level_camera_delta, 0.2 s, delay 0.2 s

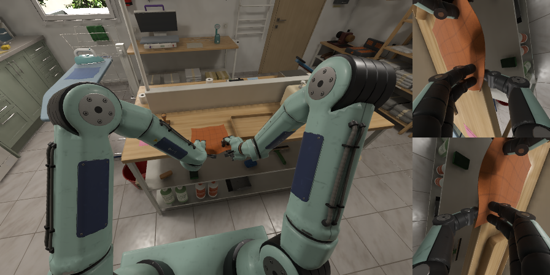R 120 681 565, -28 74 61, -30 -67 68, 15, tips 0 -14 177, 15 23 178, -15 23 179. L -30 680 540, 6 74 67, -7 67 -73, 9, tips 0 11 175, 15 -20 178, -15 -21 178. Camera 1585, 0 72 69, 100 0 0

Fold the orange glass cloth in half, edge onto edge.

R500498498499500500490t500510500i500499500m500498500 L500499499499500500491t500495498i500508498m500507499
